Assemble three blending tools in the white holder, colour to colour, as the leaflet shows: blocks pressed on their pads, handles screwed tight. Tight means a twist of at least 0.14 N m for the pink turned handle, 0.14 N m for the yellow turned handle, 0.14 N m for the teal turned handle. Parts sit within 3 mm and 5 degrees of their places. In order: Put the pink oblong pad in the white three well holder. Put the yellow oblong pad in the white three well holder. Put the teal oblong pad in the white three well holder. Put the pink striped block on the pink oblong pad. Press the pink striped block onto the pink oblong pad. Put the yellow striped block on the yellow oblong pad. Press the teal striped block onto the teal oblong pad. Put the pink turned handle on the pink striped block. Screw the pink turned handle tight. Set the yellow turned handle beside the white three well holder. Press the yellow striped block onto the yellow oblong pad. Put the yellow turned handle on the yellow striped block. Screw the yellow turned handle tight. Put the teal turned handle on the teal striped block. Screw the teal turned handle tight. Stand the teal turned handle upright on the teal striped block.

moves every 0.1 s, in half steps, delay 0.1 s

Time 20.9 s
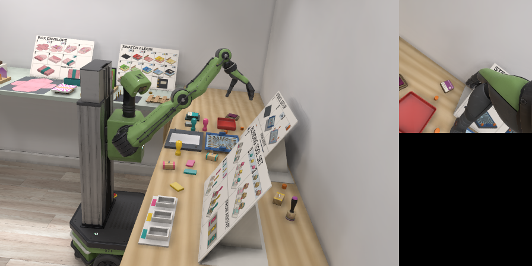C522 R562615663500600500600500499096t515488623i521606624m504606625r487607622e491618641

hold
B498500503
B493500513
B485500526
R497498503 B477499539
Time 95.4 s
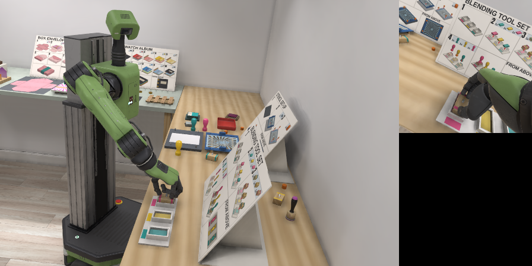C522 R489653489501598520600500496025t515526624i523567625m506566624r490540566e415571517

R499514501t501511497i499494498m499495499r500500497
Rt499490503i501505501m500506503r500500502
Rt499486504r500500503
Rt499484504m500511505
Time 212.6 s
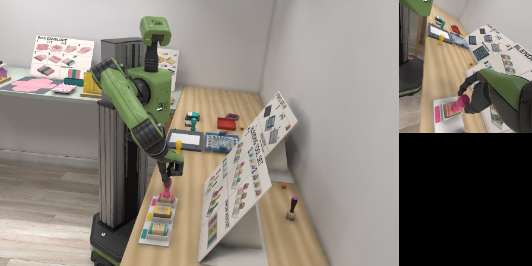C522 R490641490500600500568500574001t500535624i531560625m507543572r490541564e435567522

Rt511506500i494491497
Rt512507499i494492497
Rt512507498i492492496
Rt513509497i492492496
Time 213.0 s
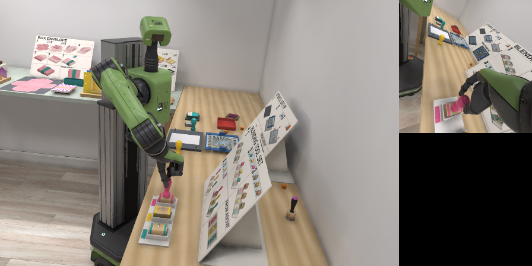C522 R490641490500600500568500574005t503532625i528561625m507543572r490541564e435567522

Rt513510497i492491496
Rt513512496i493490496
Rt512513496
Rt510514496i498488497
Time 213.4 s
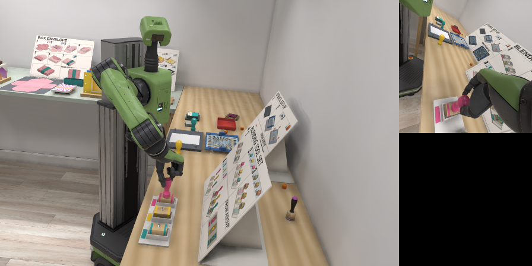C522 R490641490500600500568500574012t511527625i517565625m507543572r490541564e435567522

Rt504499499i499502500
Rt502496499i499505500
Rt499496500
Rt493497500i505503500
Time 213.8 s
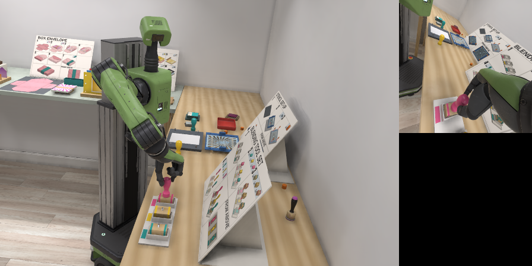C522 R490641490500600500568500574017t517524624i515569625m507543572r490541564e435567522

Rt486502500i512498500
Rt483507500i517494500
Rt487509500i513491500
Rt496510500i505491499
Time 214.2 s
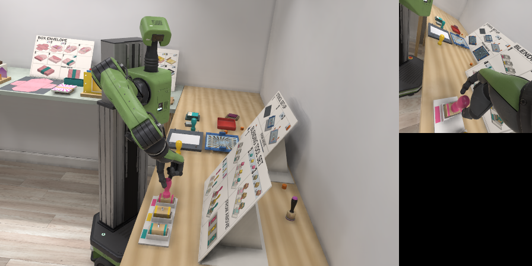C522 R490641490500600500568500574013t501527624i529567625m507543572r490541564e435567522

Rt505512499i497489498
Rt510513499i493487497
Rt511508500i493491498
Ri493491497
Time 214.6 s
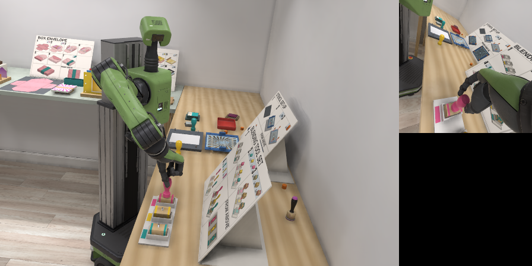C522 R490641490500600500568500574001t501535624i531559625m507543572r490541564e435567522

Rt511507499i493492497
Rt512508498i493492496
Rt513509497i493492496
Rt514510497i493491496
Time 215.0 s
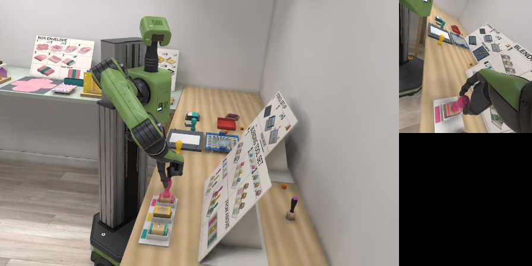C522 R490641490500600500568500574008t505530625i525563625m507543572r490541564e435567522

Rt513511496i493490496
Rt511513496i494489496
R500500500t510514496
Rt504500499i498501500
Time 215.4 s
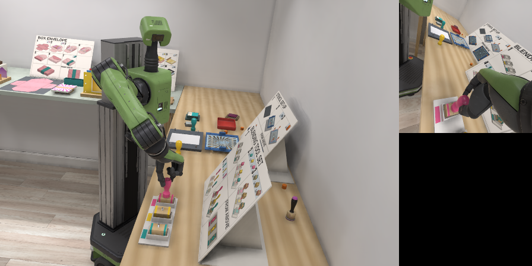C522 R490641490500600500568500574012t515527625i515565625m507543572r490541564e435567522

Rt502497499i499504500
Rt500496499i499505500
Rt496497500i503504500
Rt489500500i510500500
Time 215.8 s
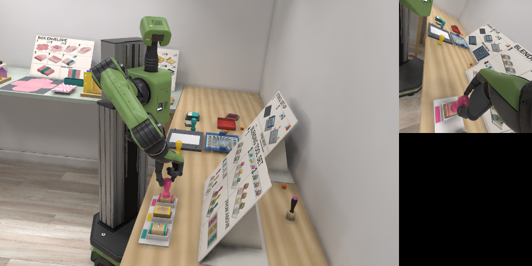C522 R490641490500600500568500574017t517524624i514569625m507543572r490541564e435567522

Rt484505500i516495500
Rt484509500i515492500
Rt492509500i508491499
Rt501511500i499490499
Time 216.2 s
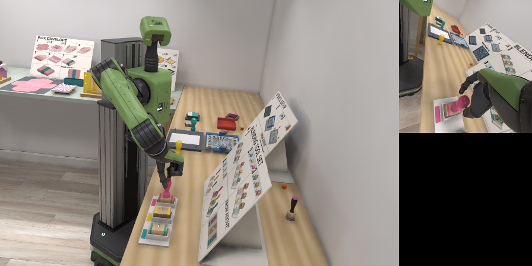C522 R490641490500600500568500574008t498530624i532563625m507543572r490541564e435567522

Rt509513499i494488497
Rt510512499i493488497
Rt511507499i494491497
Rt511506499i493492497
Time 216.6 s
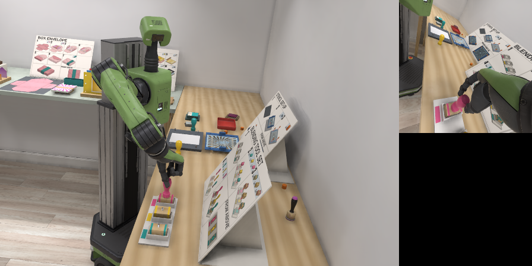C522 R490641490500600500568500574001t500535624i530559625m507543572r490541564e435567522

Rt512506498i493492496
Rt512508498i492492496
Rt513509497i493492496
Rt513511497i493491497
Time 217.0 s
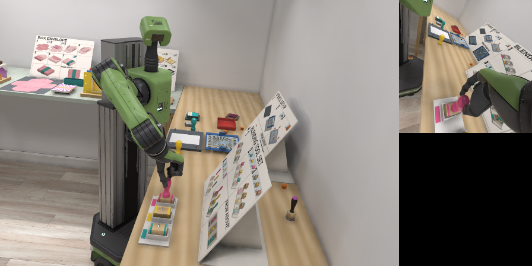C522 R490642490500600500568500574009t506529625i523563625m507543572r490541564e435567522

Rt513512496i494490496
hold
Rt509514496i498488497
Rt503499499i498503500
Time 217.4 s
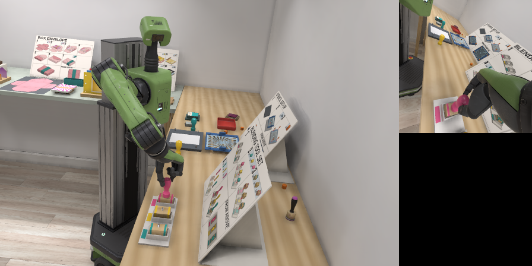C522 R490642490500600500568500574012t515527624i516565625m507543572r490541564e435567522

Rt501496500i498505500
Rt498496500i500505500
Rt492498500i507502500
Rt485503500i513497500
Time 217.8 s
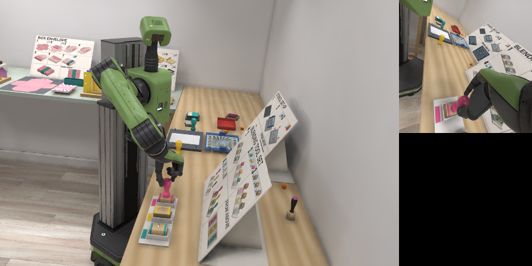C522 R490641490500600500568500574018t516524624i515570625m507543572r490541564e435567522

Rt483507500i516493500
Rt488509500i511491500
Rt497510500i503491499
Rt506512499i495488497
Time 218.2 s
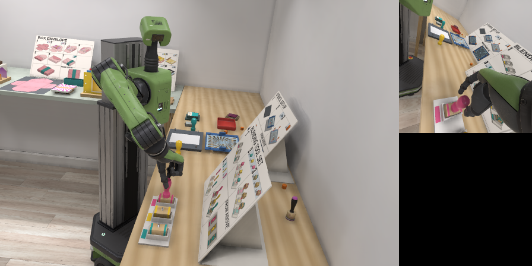C522 R490641490500600500568500574008t498530624i532563625m507543572r490541564e435567522

Rt511513498i493487496
Rt511507500i494491498
Rt511506499i494492497
Rt511506499i493492497
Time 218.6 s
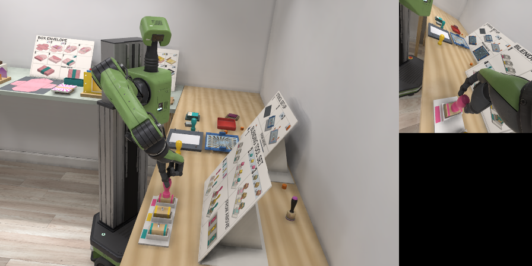C522 R490641490500600500568500574003t501533625i529560625m507543572r490541564e435567522

Rt512508498i493492496
Rt513509497i493492496
Rt513510497i493491496
Rt513511496i493490496
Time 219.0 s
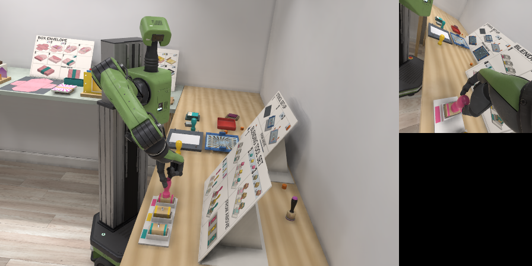C522 R490642490500600500568500574009t506529625i523564625m507543572r490541564e435567522

Rt512513496
hold
Rt504500499i498502500
Rt502497499i498505500
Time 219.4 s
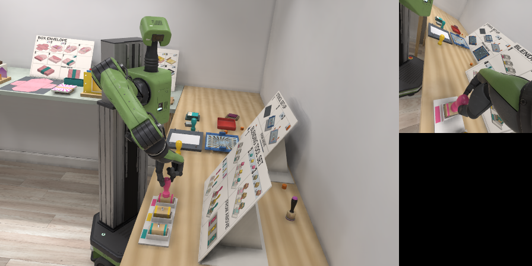C522 R490642490500600500568500574012t516527624i516565625m507543572r490541564e435567522

Rt500496500
Rt495497500i504503500
Rt488500500i511499500
Rt483506500i516495500
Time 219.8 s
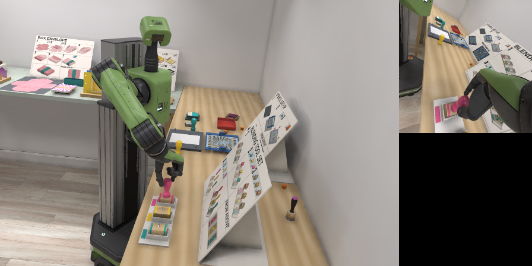C522 R490641490500600500568500574018t514524624i517570625m507543572r490541564e435567522

Rt484508500i514492500
Rt493510500i506491500
Rt503511500i498489499
Rt510513499i493487497
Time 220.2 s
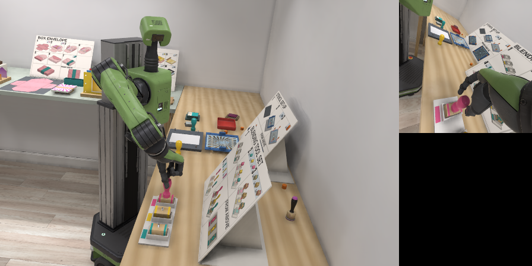C522 R490641490500600500568500574005t498532624i532562625m507543572r490541564e435567522

Rt512508500
Ri494492497
Rt512507499i494492497
Rt512507498i493492496
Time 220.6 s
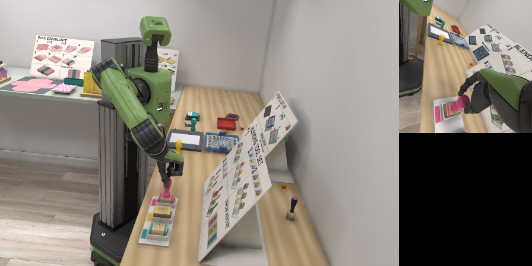C522 R490641490500600500568500574003t501533625i529560625m507543572r490541564e435567522

Rt513508497i493492496
Rt513509497i492491496
Rt513511496i493490496
Rt512512496i494489496
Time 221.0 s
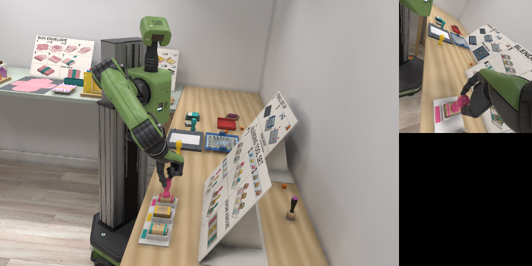C522 R490642490500600500568500574011t509528625i521564625m507543572r490541564e435567522

Rt510514496
Rt504501500i496501500
Rt502498500i498504500
Rt501496500i498505500
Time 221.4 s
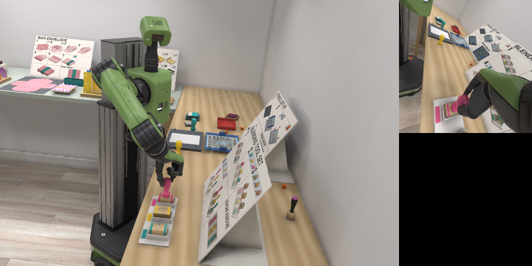C522 R490642490500600500568500574013t516526625i515566625m507543572r490541564e435567522

Rt498497500i501504500
Rt491499500i508501500
Rt485504500i515496500
Rt483508500i516492500
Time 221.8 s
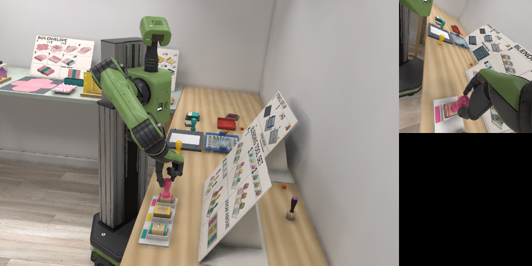C522 R490641490500600500568500574018t511523625i520570625m507543572r490541564e435567522

Rt490509499i510491499
Rt499511499i501490499
Rt508513499i494488498
Rt510512499i492488497
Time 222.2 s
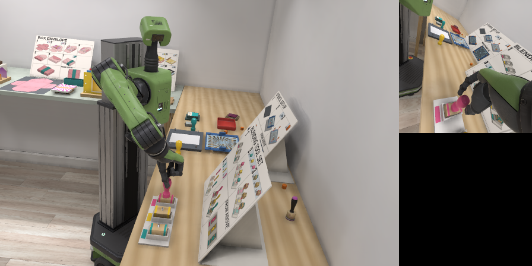C522 R490641490500600500568500574003t499534624i531560625m507543572r490541564e435567522

Rt511507500i494491497
Ri495492497
Rt512507499i495492497
Rt512508498i494492496
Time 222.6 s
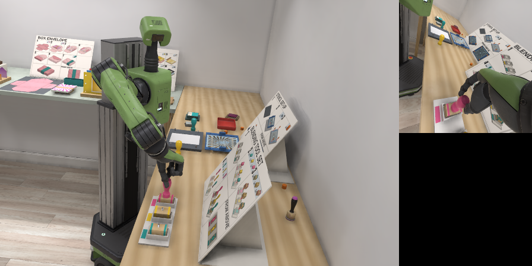C522 R490641490500600500568500574004t501533625i529560625m507543572r490541564e435567522

Rt512508498i493492496
Rt512509497
Rt511511497i494491496
Rt510512497
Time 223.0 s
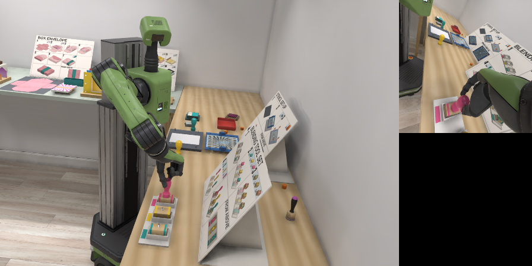C522 R490642490500600500568500574009t507529625i524563625m507543572r490541564e435567522

Rt509512497
Rt501499500i499502500
Rt499496499i500505500
Ri501505500
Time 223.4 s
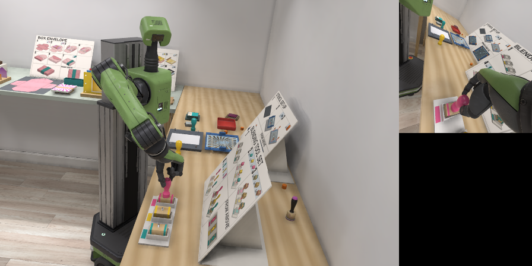C522 R490642490500600500568500574013t510527625i520566625m507543572r490541564e435567522

Rt495499500i505501500
Rt491503500i509497500
Rt489506500i511494500
Rt492507500i508493500
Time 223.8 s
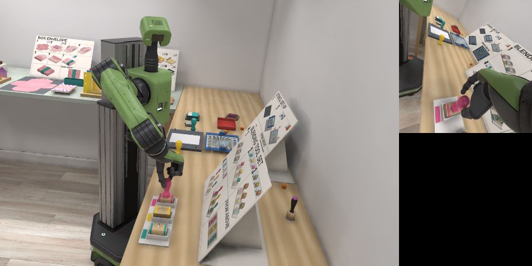C522 R490641490500600500568500574014t503526624i527568625m507543572r490541564e435567522

Rt499508500i502492499
Rt506511500i496489498
Rt510513499i492488497
Rt511508500
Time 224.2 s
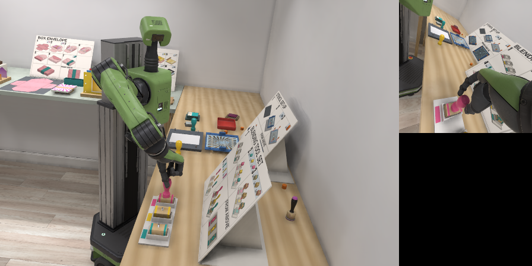C522 R490641490500600500568500574002t500534625i531559625m507543572r490541564e435567522

Ri494492497
hold
Rt510508499
hold
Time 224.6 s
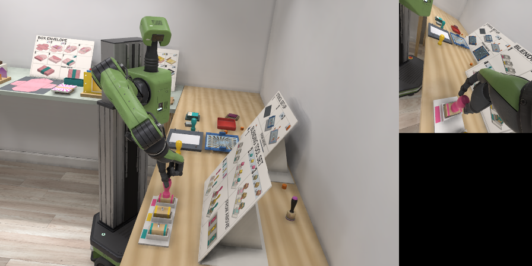C522 R490641490500600500568500574004t502533625i529560625m507543572r490541564e435567522

Ri496491497
hold
Ri495491497
Rt509509499
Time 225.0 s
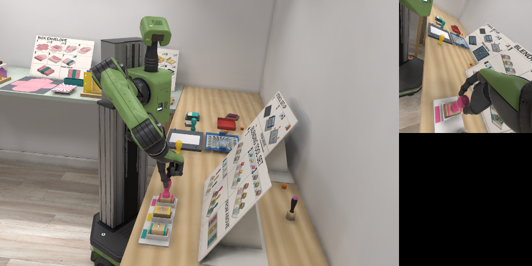C522 R490641490500600500568500574005t502532625i528560625m507543572r490541564e435567522

Rt507511498
Rt503506499i500496498
Rt497500499i503502499
Rt497498500i504504500
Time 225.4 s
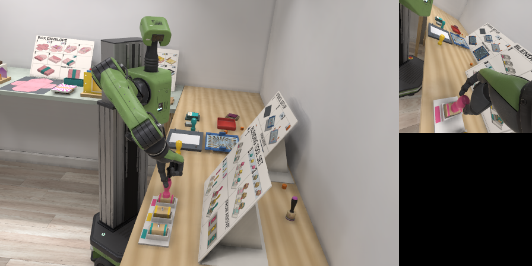C522 R490641490500600500568500574006t502532625i528561625m507543572r490541564e435567522

Rt500495500i499505500
Rt507493500i494507500
Rt513493500i488506500
Rt513495500i488504500
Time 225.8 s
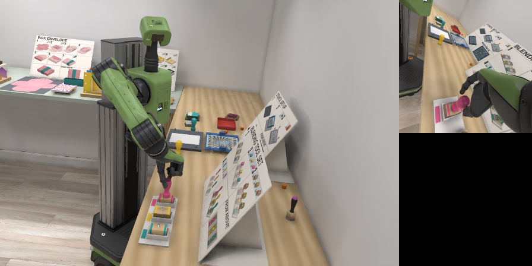C522 R490641490500600500568500574014t504527625i526568625m507543572r490541564e435567522

Rt499501500i500499500
Rt503499500i497500500m500500502r500500502
Rt503499500i497501501
Rt505496500i496504501
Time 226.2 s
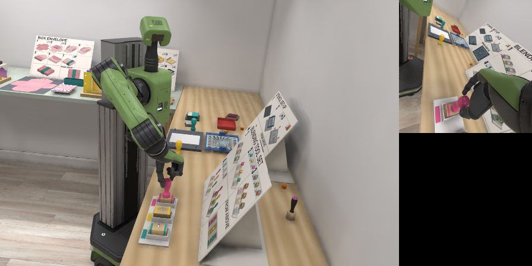C522 R490641490500600500568500574017t511524625i519570625m507543573r490541565e435567522

Rt502493500i497507500
R503496500
R503488500
R503480500
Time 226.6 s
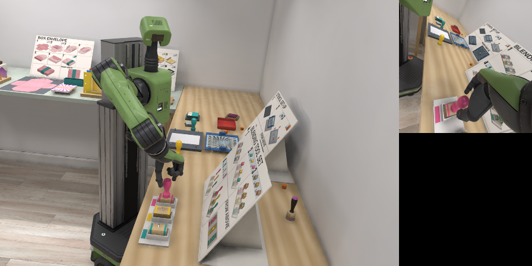C522 R490641490500600500568500574027t514518625i515577625m507543574r490541566e435567522

R500474500499494499500
R499472501497486497500
R499474501494478494500
R499478501493474490500
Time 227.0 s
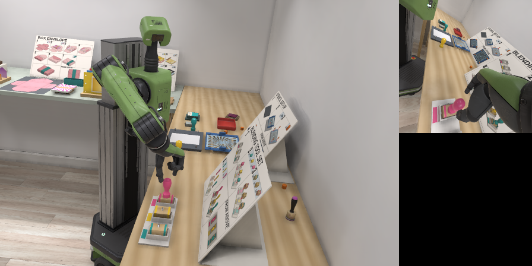C522 R490636490502600499563500578028t514517625i515577625m507543574r490541566e436565523

R497482500495478491500
R497488500496484496500
R500494500497492497500
hold
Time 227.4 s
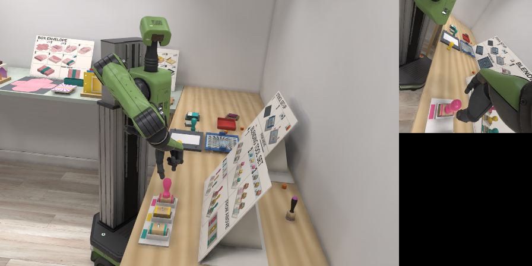C522 R490632490507600496551500586028t514517625i515577625m507543574r490541566e436564523

R500500500500500500500
hold
hold
Rt500497500i501503501m499500504
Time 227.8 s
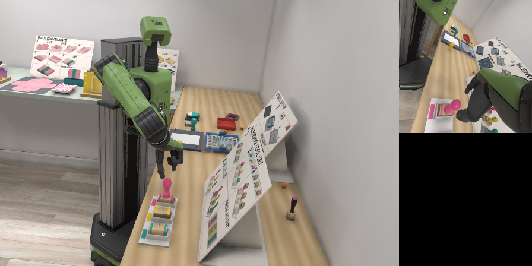C522 R490632490508600496550500586028t514517625i515577625m507543574r490541566e436564523

Rt500489501i503512502m498504521
Rt500479500i504520500m498525542
Rt501476499i506522498m500549545
Rt501481497i503513498m501557530
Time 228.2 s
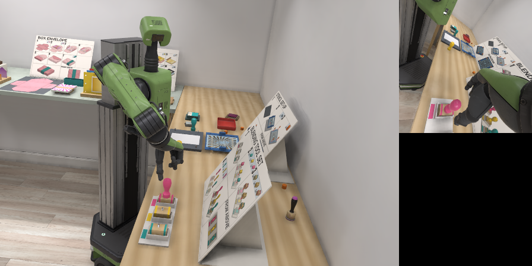C522 R490632490508600496551500586056t514502626i518593627m505554606r490541566e436564523

Ri505509499m501537510
Ri503504499m501520500
hold
hold
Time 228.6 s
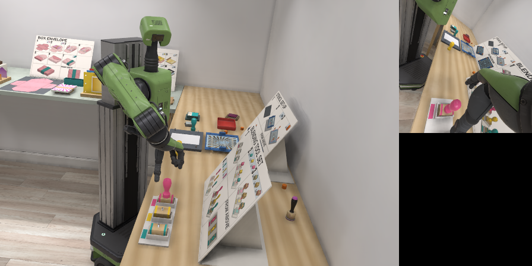C522 R490632490508600496551500586096t515488623i523604625m506603625r490541566e437564523

hold
hold
R500502500500496503500t500508502i500497500m500494501
R500506500500494503500t500511502i500493500m500490501
R501510501500492506500i500491499m500487500
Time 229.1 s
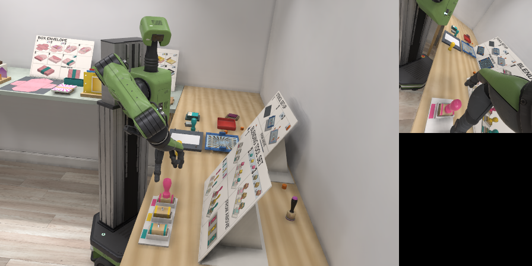C522 R490633490507600496549500587095t515491624i523599626m506603625r490541566e437564523

R501512501500492506500t500510501m500489500
R501510501500490506500t500511500i501492499m500489500
R501510501500492506500t500510500i501493500m500488500
R500514503500494506500t500509500m500490500
